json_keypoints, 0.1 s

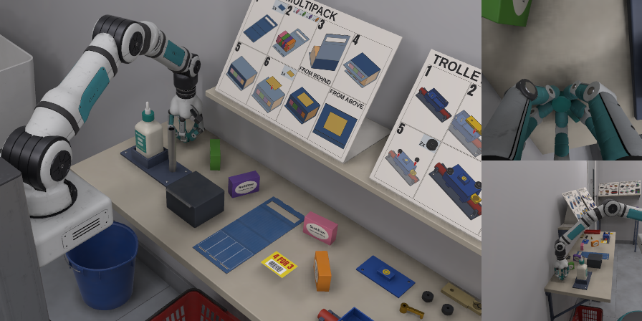R 698 209 22, 1 0 -100, -23 97 0, 21, tips 0 -19 146, 17 -6 146, 11 14 146, -11 15 146, -18 -6 146. Base. Camera -532 -1069 1238, 61 52 -59, 67 -74 4
{"arm": {"points": [697.3, 208.5, 142.3, 702.5, 188.8, 22.3, 693.2, 228.3, 22.3], "thumb": [0.0, -18.5, 145.8], "index": [16.8, -5.6, 146.4], "middle": [10.8, 14.1, 146.4], "ring": [-11.0, 15.0, 146.0], "little": [-18.0, -6.1, 146.1]}, "base": [0.0, 0.0, 0.000]}

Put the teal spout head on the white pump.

{"arm": {"points": [697.4, 208.5, 147.0, 701.0, 195.8, 27.0, 695.0, 221.3, 27.0], "thumb": [0.0, -7.3, 140.1], "index": [-0.6, 0.4, 136.7], "middle": [0.4, 0.6, 136.6], "ring": [-0.5, 0.5, 136.4], "little": [-0.7, -0.2, 136.4]}}
